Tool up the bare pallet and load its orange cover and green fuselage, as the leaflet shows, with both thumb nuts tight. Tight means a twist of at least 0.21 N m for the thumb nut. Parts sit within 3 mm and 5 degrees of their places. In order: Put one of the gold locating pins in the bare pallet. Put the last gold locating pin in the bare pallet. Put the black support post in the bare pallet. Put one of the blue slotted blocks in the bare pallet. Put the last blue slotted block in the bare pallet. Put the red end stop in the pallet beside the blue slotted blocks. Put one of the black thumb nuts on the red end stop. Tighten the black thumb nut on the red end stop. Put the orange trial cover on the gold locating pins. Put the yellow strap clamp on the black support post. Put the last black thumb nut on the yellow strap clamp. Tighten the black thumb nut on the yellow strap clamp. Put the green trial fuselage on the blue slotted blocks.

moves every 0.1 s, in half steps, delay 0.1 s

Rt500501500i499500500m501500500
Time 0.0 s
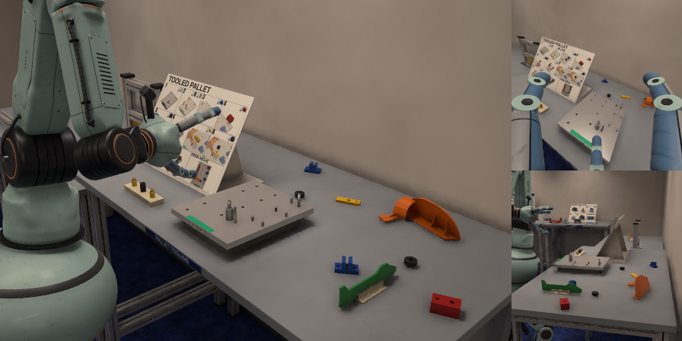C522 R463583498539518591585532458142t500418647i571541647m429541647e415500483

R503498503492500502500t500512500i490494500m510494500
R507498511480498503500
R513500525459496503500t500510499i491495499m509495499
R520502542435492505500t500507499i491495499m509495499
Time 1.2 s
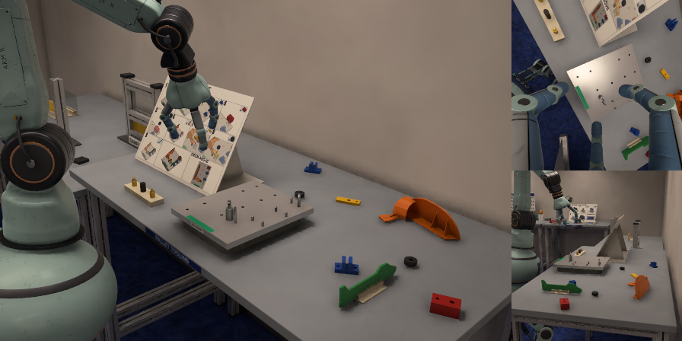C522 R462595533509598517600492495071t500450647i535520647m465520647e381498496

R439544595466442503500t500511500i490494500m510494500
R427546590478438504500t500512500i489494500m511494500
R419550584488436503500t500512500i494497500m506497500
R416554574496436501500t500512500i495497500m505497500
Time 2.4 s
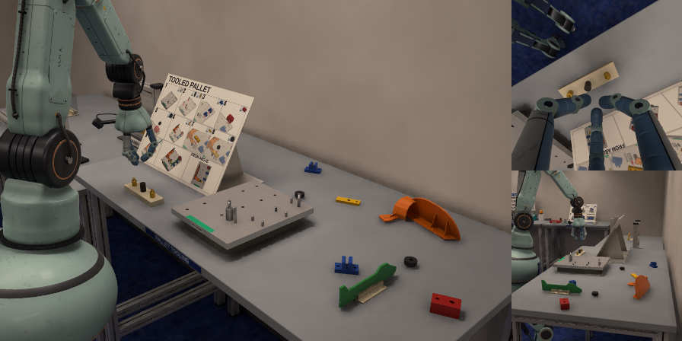C522 R417629579503600505519494598025t500477646i517510645m483510645e402503519

R484536527489478507500
R494522510493490504500
hold
R500502500
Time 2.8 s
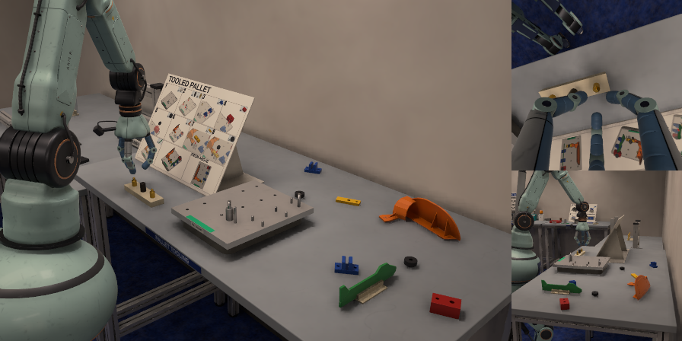C522 R415635583500600500509500600033t500475647i521512646m479512646e404506528

hold
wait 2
R497506497
R495512495
R493520496
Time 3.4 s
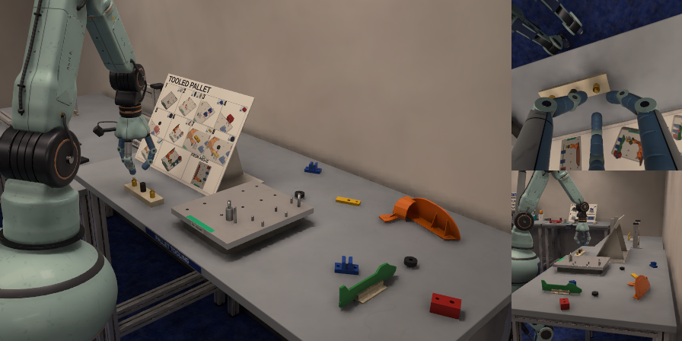C522 R414636583500600500509500600033t500475647i521512646m479512646e404507528

R492528494
R493532496
R497530497
R500524500
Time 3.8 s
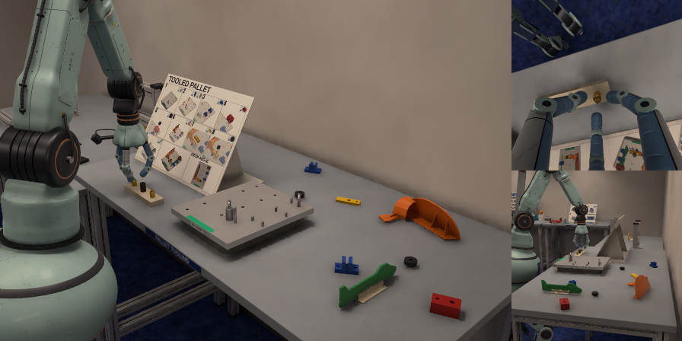C522 R413642582500600500509500600034t500475647i521512646m479512646e405509533

R500514500
R500506500
hold
hold
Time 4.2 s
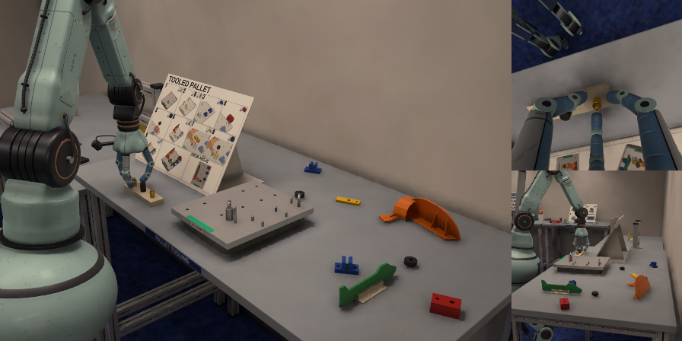C522 R413644582500600500509500600034t500475647i521512646m479512646e405510534

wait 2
Rt500505500i496498500m504498500
hold
R500502500t500505500i496498500m504498500
Rt500505500i496497500m504498500
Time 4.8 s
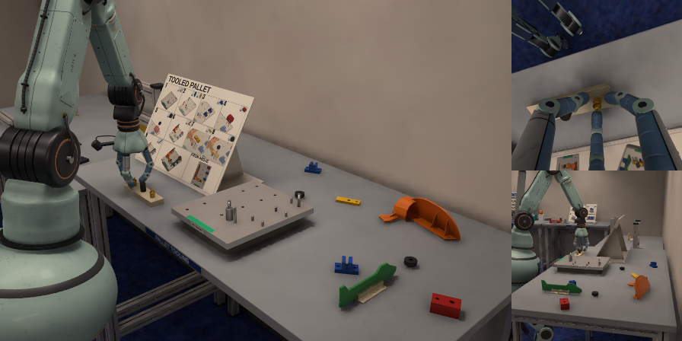C522 R413644582500600500509500600025t500480647i518511646m482511646e405510534

R500500500t500505500i496497500m504498500
Rt500505500i496497500m504497500
Rt500505500i496498500m504497500
Rt500505500i496498500m504497500
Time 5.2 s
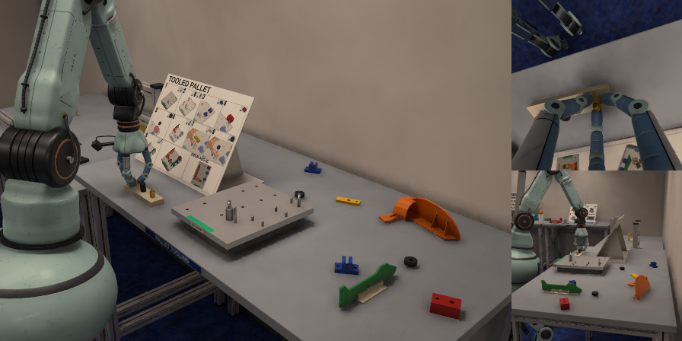C522 R413644582500600500509500600013t500487647i513507647m487508647e405510534

Rt500505500i495498500m504498500
Rt500501500i499500500m501499500
Rt500506496i492495495m508495495
Rt500512493i485491490m516491490
Rt500517490i480488486m521488486
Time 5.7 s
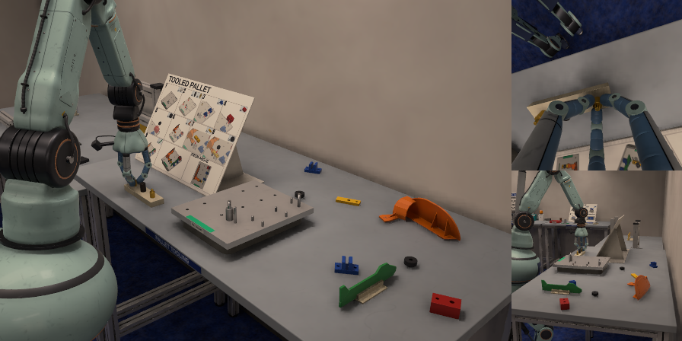C522 R413644582500600500509500600009t500489646i511506646m488507646e405510534

Rt500516491i481489487m520489487
hold
Rt500512493i484491490m517490489
Rt500510495i487493493m514492492
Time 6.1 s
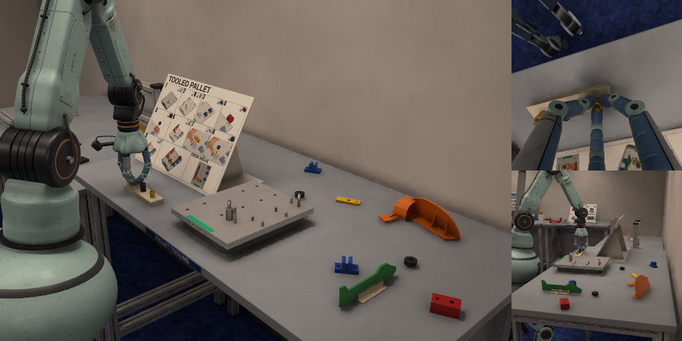C522 R413644582500600500509500600008t500489646i511506646m489507646e405510534

Ri487493492
R500498500
R500496500i486493492
R500490500
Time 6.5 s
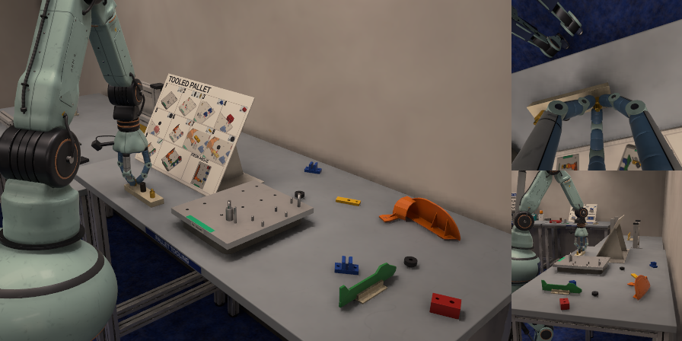C522 R413644582500600500509500600008t500489646i511506646m489507646e405510534

R500484500
R500476500
R500468500
R500464500
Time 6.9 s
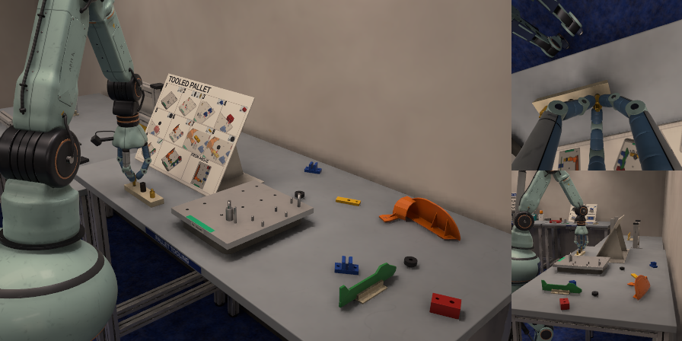C522 R413638582500600500509500600008t500489646i511506646m489507646e404507530

R500466500
R500476500
R500490500
hold
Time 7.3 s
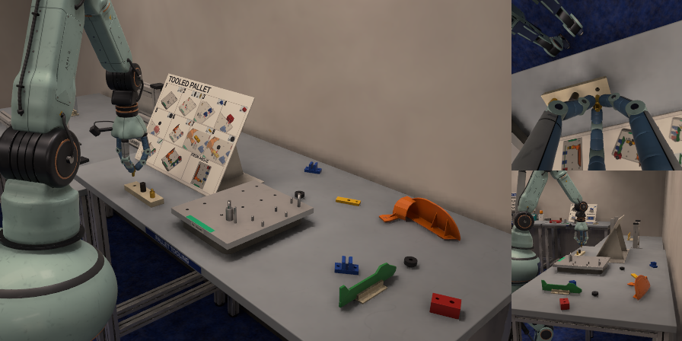C522 R413634582500600500509500600008t500489646i511506646m489507646e403505526

R500500500m513491491
hold
hold
R510490497504504499500
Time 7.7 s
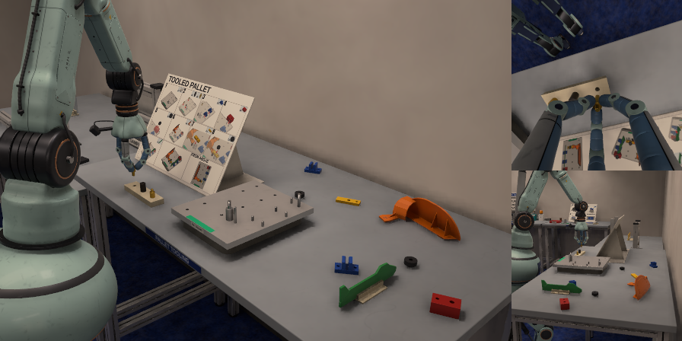C522 R413634582500600500509500600008t500489646i511506646m488506646e403505526

R523478492508510498500
R545466484512518497500
R566462476517526495500
R587464470521534492500
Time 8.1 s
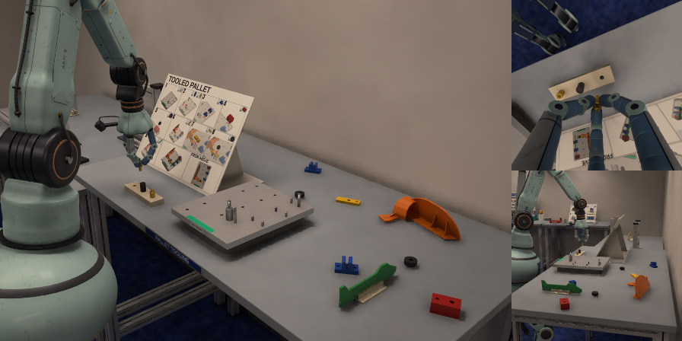C522 R422628579503600509522491597008t500489646i511506646m488506646e403502517

R603468466522540490500t500511494i485493491m515491491
R610476464520542490500t500513493i483492490m516490490
R612482462518544491500t500514492i481491488m518489488
R612490464516544491500t500515492i481490488m519488488
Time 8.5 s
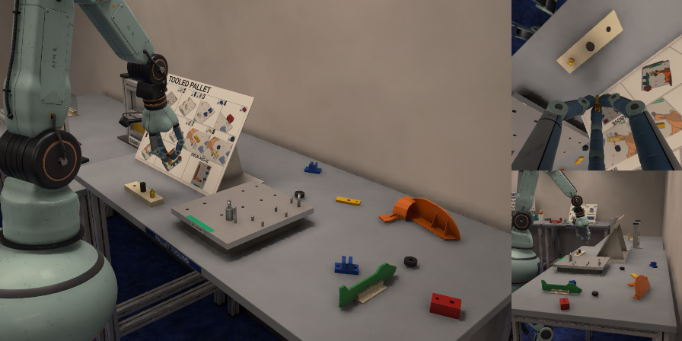C522 R446622571514597522549474583008t500489646i511506646m488506646e402499508

R612496464511544495500
R615502465502544501500m519488487
R615508465494544510500
R613518467484544519500
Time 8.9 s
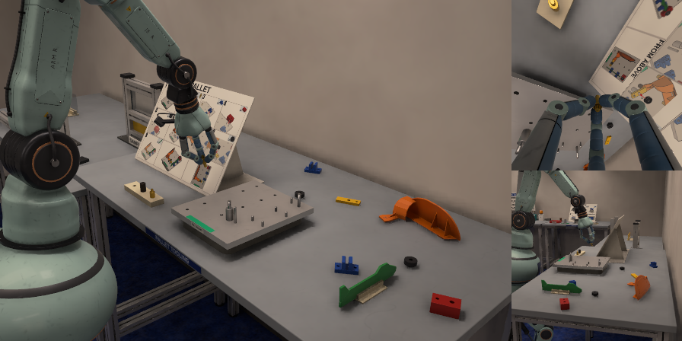C522 R470622563518596519574473562008t500490646i511506646m488506646e410502512

R606528469478540527500
R587538477478532527500
R562540483483524521500
R532532489489514511500
